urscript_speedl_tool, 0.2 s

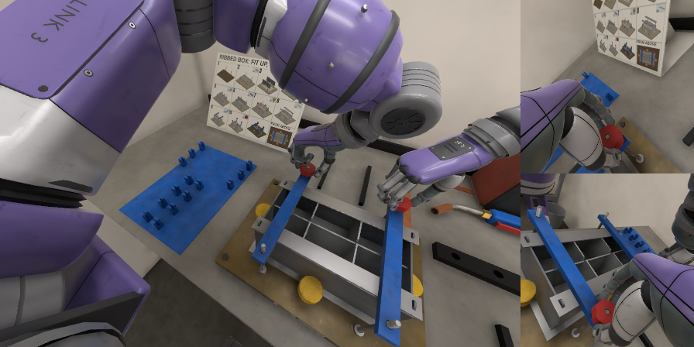R 282 290 206, 0 100 -1, -100 0 1, 32, tips 14 22 124, 24 68 126, 6 70 126, -10 40 66. L 116 290 305, -1 100 0, 69 1 -72, 32, tips 15 -25 124, 24 -71 126, 6 -71 125, -10 -40 66. Base. Camera 437, 0 71 70, 100 0 0

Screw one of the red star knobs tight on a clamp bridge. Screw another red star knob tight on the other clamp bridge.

speedl(in_tool([-0.005, 0.004, 0.003, -0.02, -0.02, 2.06]), a=5) # right
rq_move(219) # right
set_thumb([0.008, 0.061, -0.007]) # right
set_index([-0.003, -0.003, -0.003]) # right
set_middle([0.000, -0.033, -0.001]) # right
set_ring([0.000, -0.002, -0.012]) # right
speedl(in_tool([-0.004, -0.001, 0.004, 0.01, 0.02, 2.07]), a=5) # left
rq_move(214) # left
set_thumb([0.003, -0.022, -0.004]) # left
set_index([-0.002, 0.031, -0.005]) # left
set_middle([0.000, 0.031, -0.007]) # left
set_ring([0.000, 0.000, 0.000]) # left
set_base([0.000, 0.000, 0.00])
